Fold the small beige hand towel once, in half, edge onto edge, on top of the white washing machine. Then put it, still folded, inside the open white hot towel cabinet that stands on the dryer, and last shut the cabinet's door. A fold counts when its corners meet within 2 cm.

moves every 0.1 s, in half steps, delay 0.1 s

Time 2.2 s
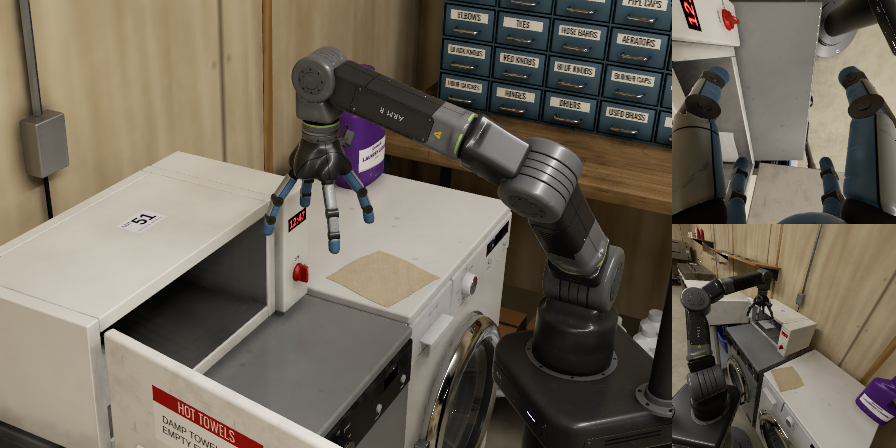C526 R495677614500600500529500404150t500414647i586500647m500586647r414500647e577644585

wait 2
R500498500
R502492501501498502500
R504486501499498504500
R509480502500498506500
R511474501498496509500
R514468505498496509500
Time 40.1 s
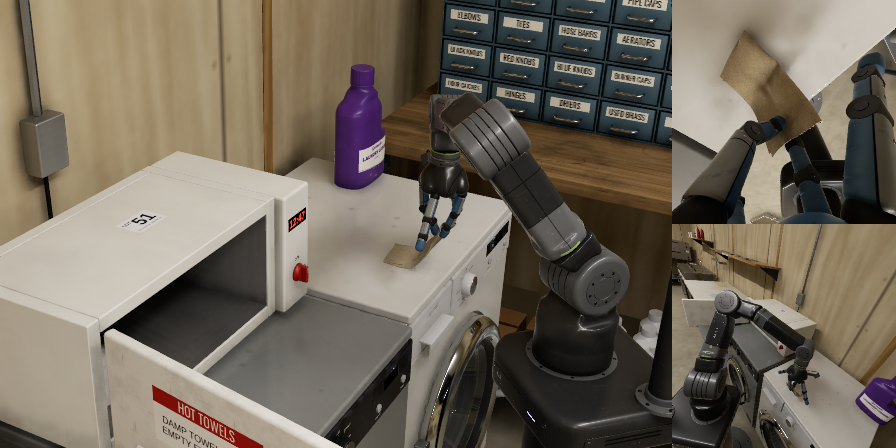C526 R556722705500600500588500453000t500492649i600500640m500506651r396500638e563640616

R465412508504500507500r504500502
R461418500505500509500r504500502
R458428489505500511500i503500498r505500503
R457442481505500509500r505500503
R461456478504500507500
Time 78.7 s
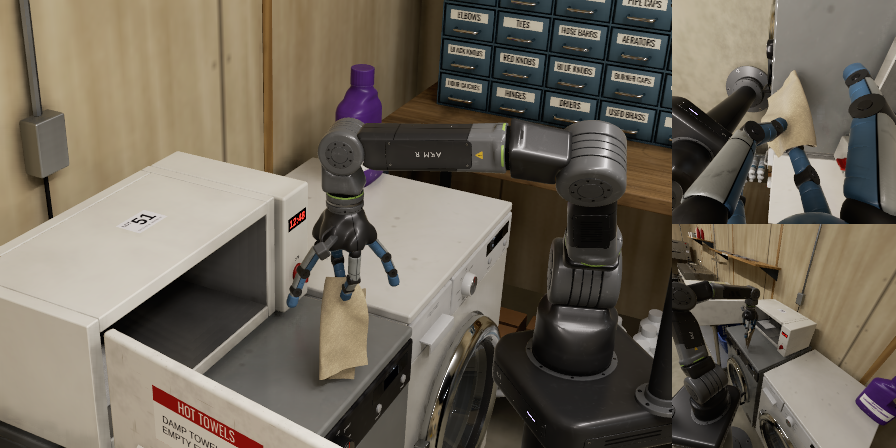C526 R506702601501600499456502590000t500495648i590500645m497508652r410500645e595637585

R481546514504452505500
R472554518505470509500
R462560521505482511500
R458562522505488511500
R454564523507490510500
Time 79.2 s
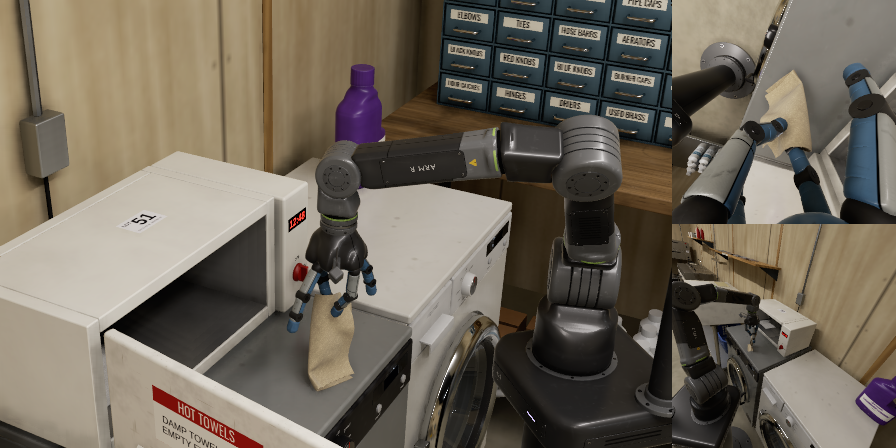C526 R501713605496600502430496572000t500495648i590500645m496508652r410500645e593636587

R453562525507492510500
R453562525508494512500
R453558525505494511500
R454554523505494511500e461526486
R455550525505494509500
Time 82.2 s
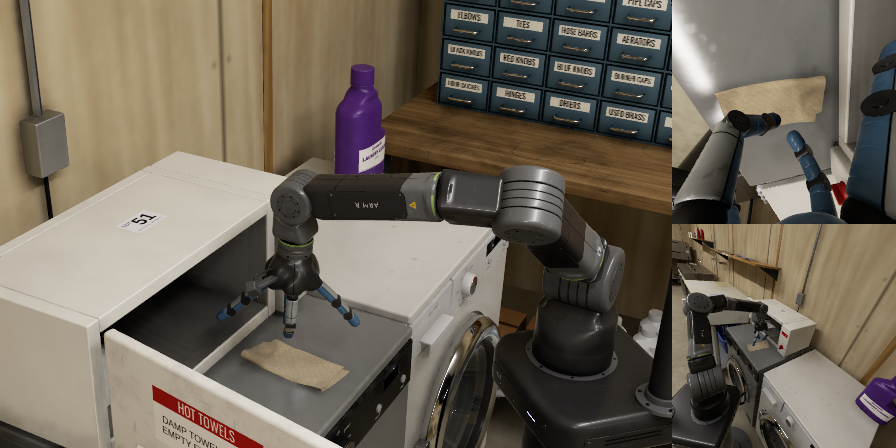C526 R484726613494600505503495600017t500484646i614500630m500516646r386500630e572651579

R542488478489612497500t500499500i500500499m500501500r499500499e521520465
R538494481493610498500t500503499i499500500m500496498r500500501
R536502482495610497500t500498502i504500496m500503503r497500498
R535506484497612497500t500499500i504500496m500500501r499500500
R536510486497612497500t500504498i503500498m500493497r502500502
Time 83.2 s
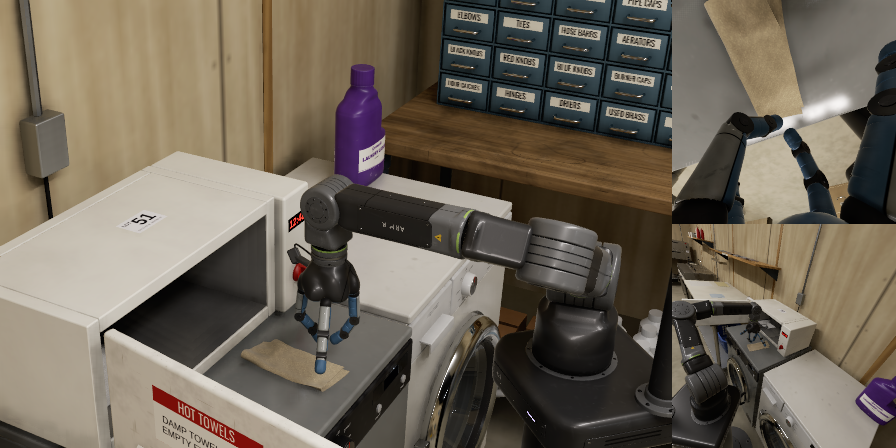C526 R501727605501600500598499481009t500487646i614500629m500511646r389500633e581664563

R517504493499552498500t500501500i500501500m500499500r497500497
R508502498t500505498i498500502m500493497r499500499
Rt500508496i494500505m500487493r501500500
Rt500499502i501500499m500504503r496500496
Rt500500501i501500499m500501501r496500496
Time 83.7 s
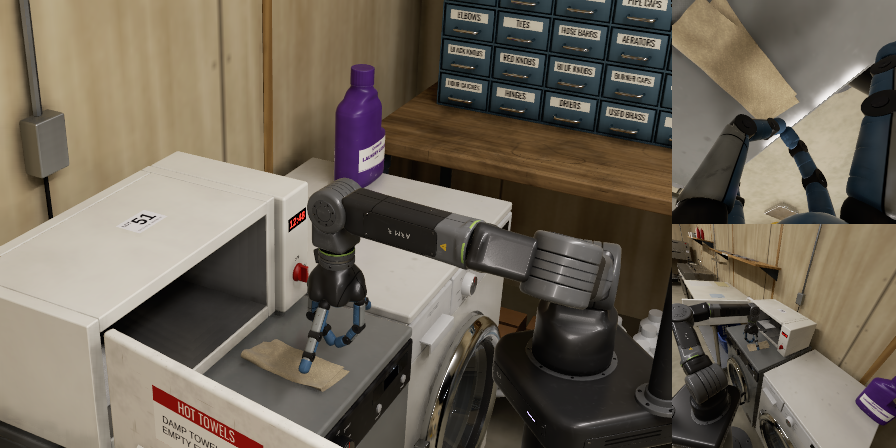C526 R504727604502600499588498453000t500492644i611500633m500504642r392500635e583667560

R498504501500500500500t500496502i504500496m500507504r495500496
R488522501500506500500
R477546500500510500500
R469566500500514500500r496500496
R471572500500512500500
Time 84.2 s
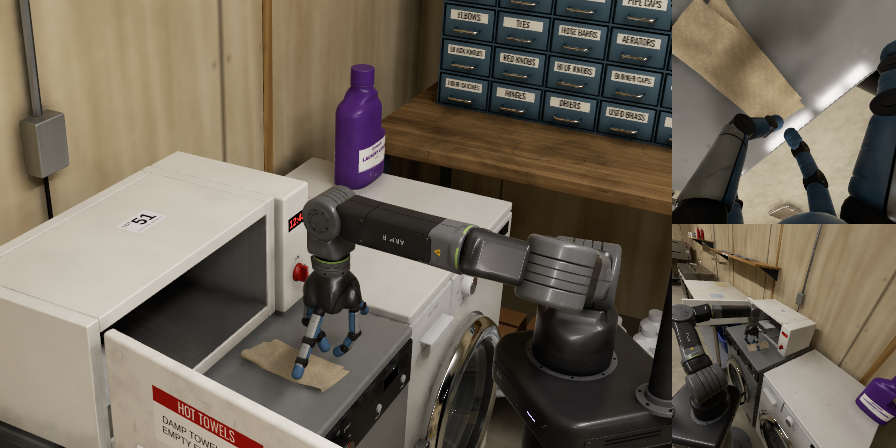C526 R501732604502600499586498450007t500488646i614500629m500511647r388500631e581669560

R482560501
R492542500500504500500
Rr497500498
R502508499
R512502497501498502500r496500497
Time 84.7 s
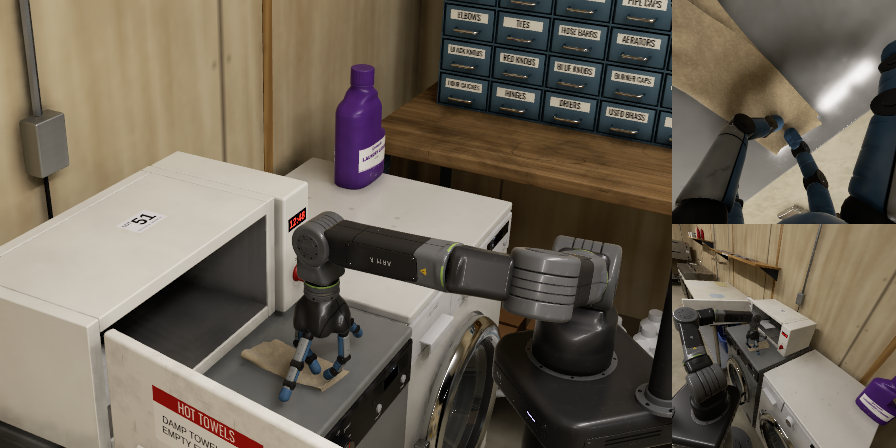C526 R498742604502600499584498445007t500488646i614500629m500511646r388500631e576673560

R525502493500496500500r498500498e523504487
R538502487500494500500t500500501
R546502485500492500500m500502501
R551502482500490500500r498500498
R552502484500490500500r497500497
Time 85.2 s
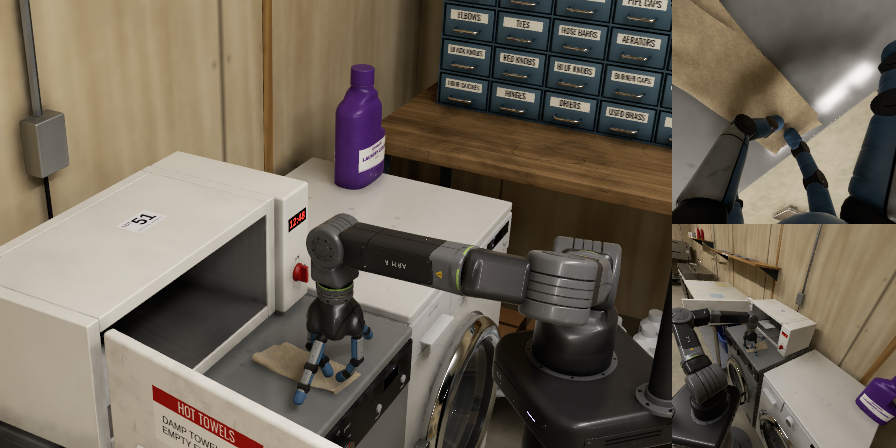C526 R504742602501600499586498449006t500489646i614500629m500511646r388500631e582673557

R546502485499492498500m501502501
R540500487500494500500t500497501m501505501
R530498490502496501500t500492500m501509500
R524494489504498507500t500495500m500506500
R518494491508500512500t500491500m500507500
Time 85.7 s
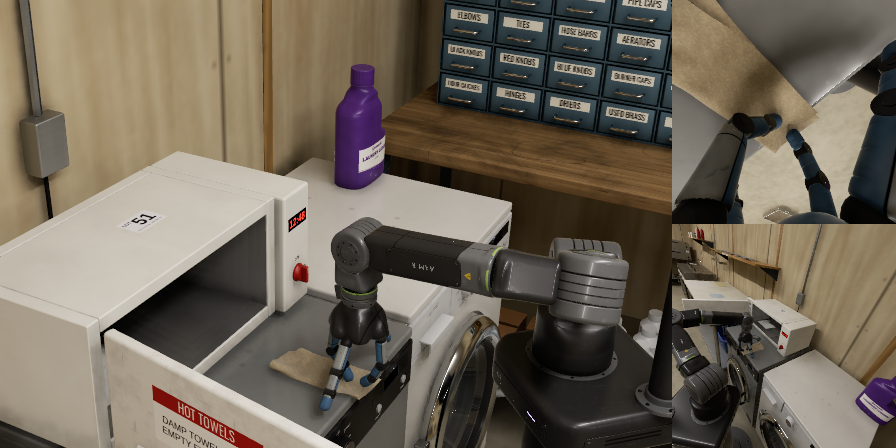C526 R513742599500600499588500453016t500484647i614500629m501516647r387500631e592672555

R518496489510500520500t500497500m499502500
R514502492513500525500t500493500m499506500
R511508495516500527500t500499500m500503500
R502512499516500529500t500494500m500508500
R495518504516500529500t500498500m500503500e561554481
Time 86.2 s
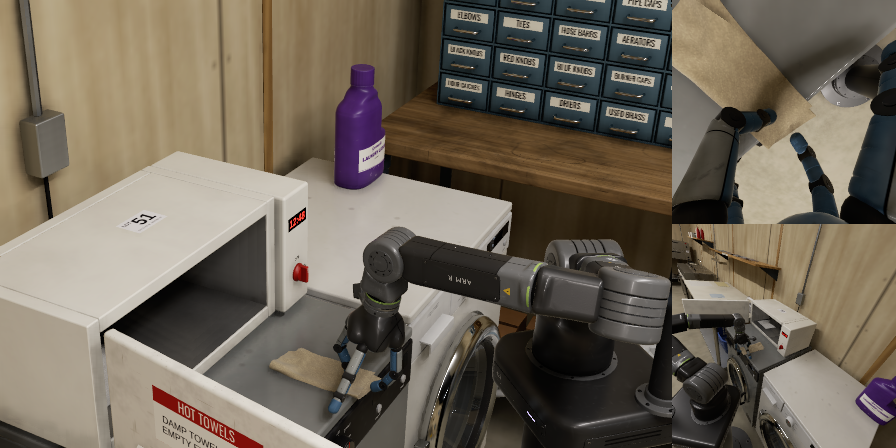C526 R516742597484598509587518454029t500477647i614500629m500522647r387500631e606676551

R489518505514500529500t500493500m500507500
R486516508514500527500t500490500m500511500
R478510512510500520500t500486500m500515500
R471504514t500499500m500501500
R477498513499500498500t500499500m500501500
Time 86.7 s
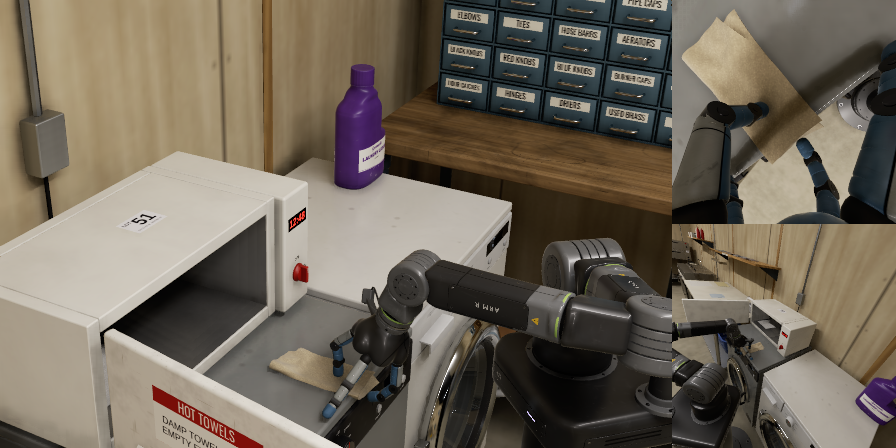C526 R512745599465592518581540457057t500463647i614500629m500536647r387500631e616686547

R489492505494500487500t500504500m500497500r498500498
R498488501490500480500
R500486500487500477500t500506498i499500502m500492498r499500499
R502486499487500475500t500503500i501500500m500498500r497500498
R502486499487500475500t500507500m500494500
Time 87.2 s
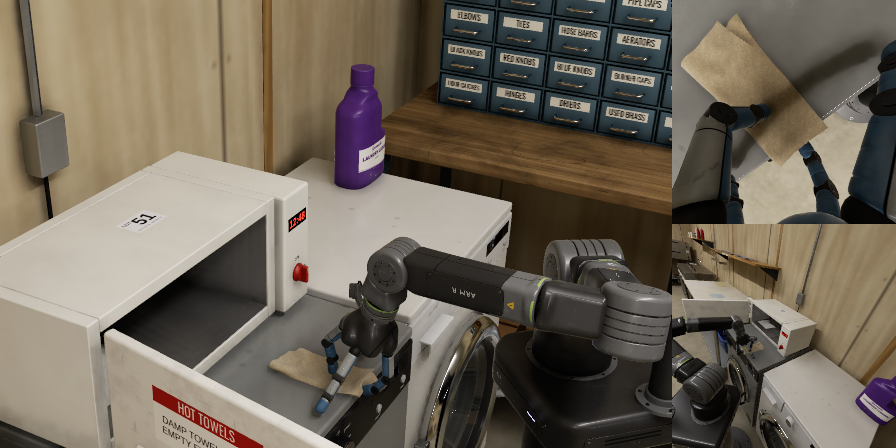C526 R510743600476596513585527455047t500469646i614500629m500532646r388500632e607681549

R502488499488500478500t500510501m500490501
R502490499491500482500t500505500m500488500
Rt500505500m500494500
Rt500503499m500497499
Rt500508497i499500501m500492496r503500502
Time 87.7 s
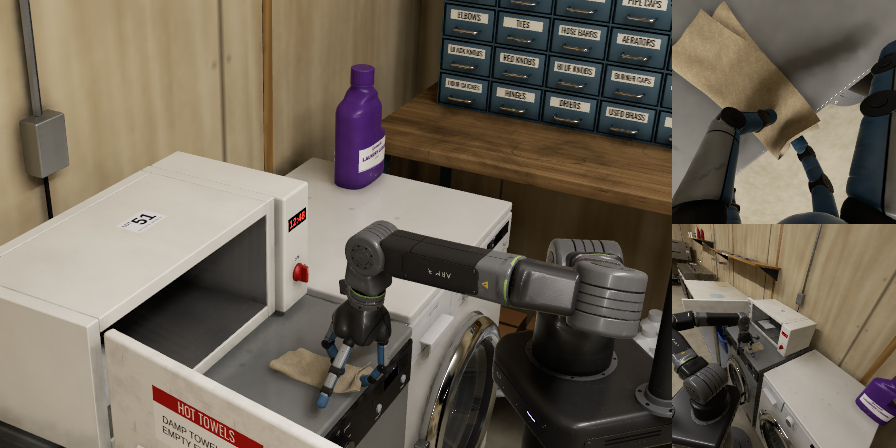C526 R511741600489599506588512453028t500478647i614500630m500522647r386500629e598674552

Rt500501500i501500499m500498500r499500500
Rt500503499i500499500m500493498r501500501
Rt500507496i497500502m500488494r504500503
Rt500498501i501500499m500502501r499500499
Rt500496502i503500497
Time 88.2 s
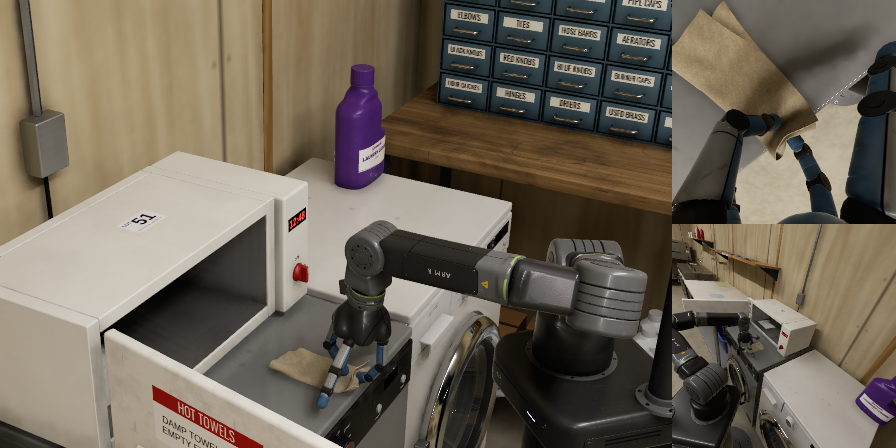C526 R511741600489599506588512453009t500486643i611500632m500511642r389500632e598674552

Ri503500498
Ri504500496
Ri503500497
R500500500497500497500i502500498
R498502501493500490500t500504498i499500501m500494497r501500501
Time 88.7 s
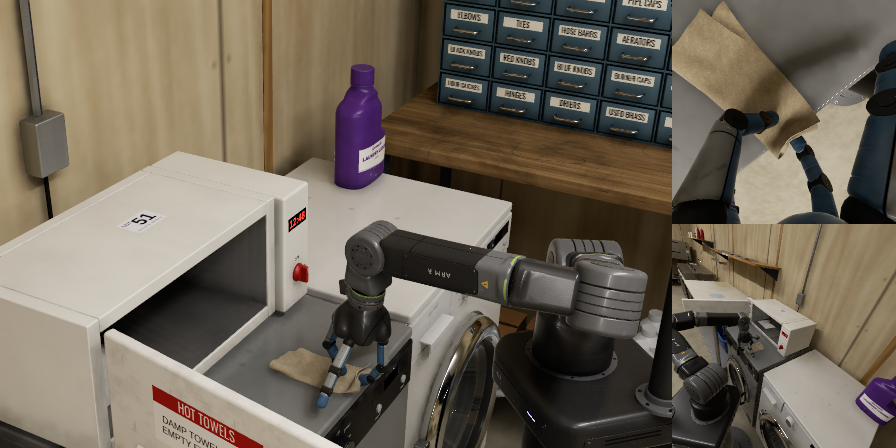C526 R511741600489599506588512453023t500480646i614500629m500519646r386500629e598674552

R498504501491500484500t500503500i501500500m500497500r500500501
R498504501492500486500t500504501m500497501
R498502501495500491500m500499501
Rt500501500
R500500500499500498500t500507496i499500501m500490495r501500500
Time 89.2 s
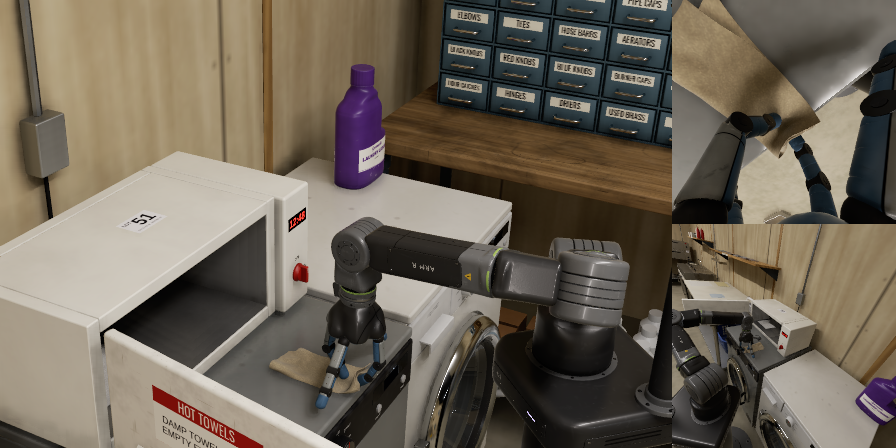C526 R511742600498600501588502453015t500485647i614500630m500516646r387500631e592672555

Rt500502500i501500499m500498500r498500498
Rt500503499i500500499m500496498r498500499
Rt500497502i501500499m500505503r496500497
Rt500502501m500499502
hold
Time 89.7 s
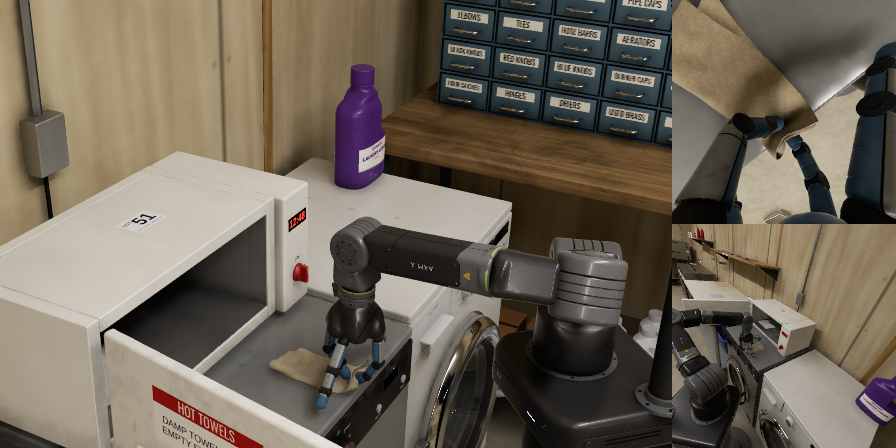C526 R511742600498600501588502453009t500487646i612500632m500513646r386500630e591672555

Rt500501499m500498499
Rt500508496i500500499m500488494r501500500
Rt500503500i502500498m500496500r498500498
hold
Rt500501500m500497499r496500497
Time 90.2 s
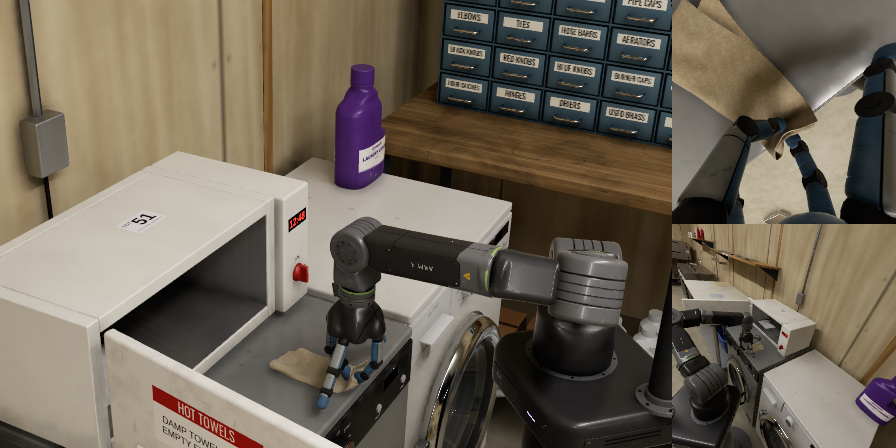C526 R511742600498600501588502453001t500492646i611500633m500508646r389500632e591672555

Rt500509495i501500499m500486492r500500499
R500498500t500515491i497500502m500478486r504500503
Rt500516490i494500505m500478485r506500505
Ri494500504r506500505
R500498500i496500503r506500505e499506498
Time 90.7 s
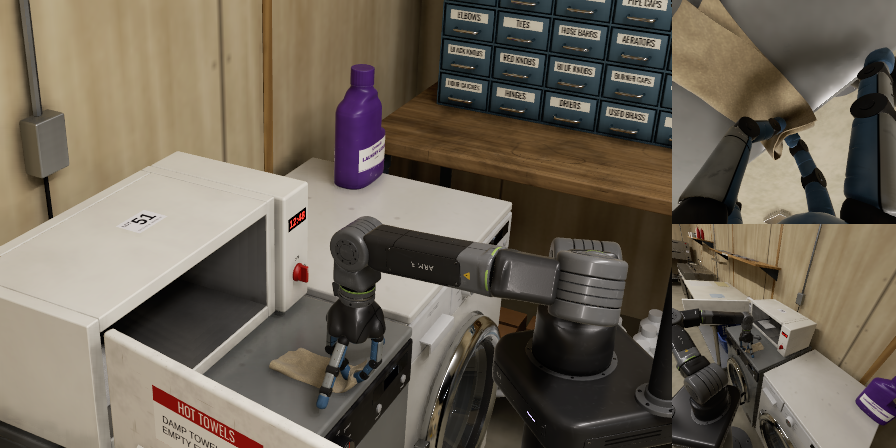C526 R511742600498600501588502453000t500492646i605500637m500507646r391500634e591672555

R500494500i497500502r507500505
R499486502i495500503r507500504
R497478503i497500502r504500503
R493466504i497500502r504500503
R489456505i497500502r505500503
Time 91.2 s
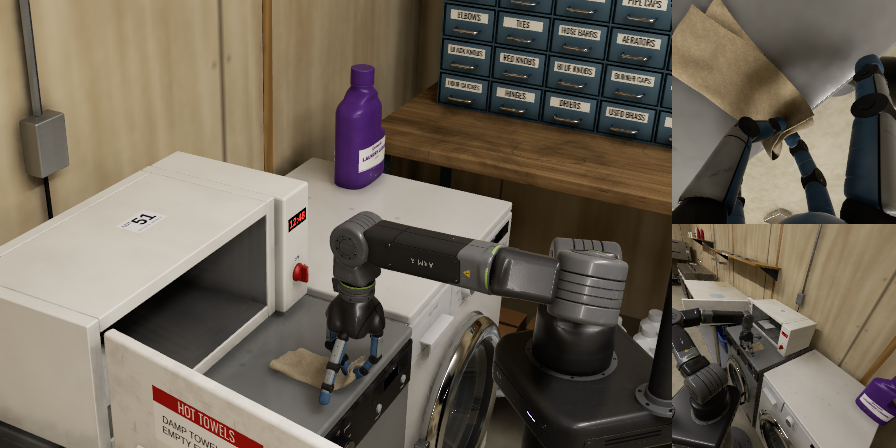C526 R511739600498600500588502453000t500492646i600500641m500507646r399500640e591672555

R485444506i499500501r501500500
R483434507r498500499
R477424508501500502500i501500499r501500500
R474420511504500505500i502500499e485482514
R472416512504500505500r501500501e483484515
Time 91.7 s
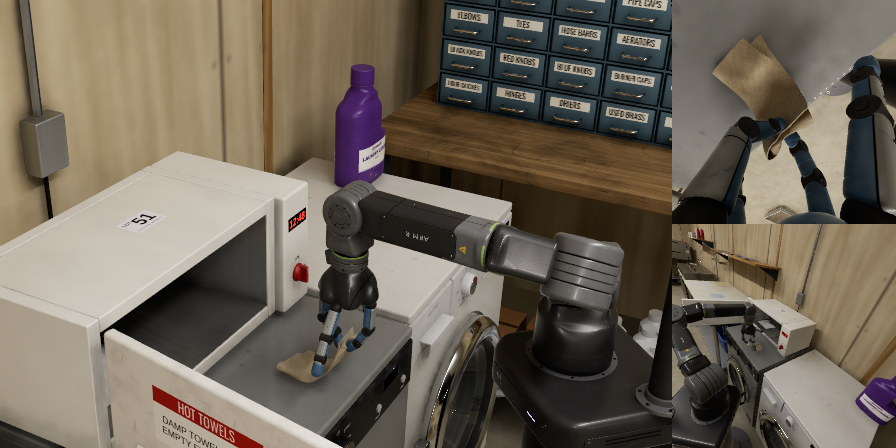C526 R507725602498600501588502453000t500492646i598500642m500507646r403500642e589667558

R470414510504500507500i499500500r503500501
R465412510505500509500i499500500r502500501
R463416508505500511500i499500500r500500499
R459424509509500516500i496500502r502500500
R458438507509500518500i495500503r503500501
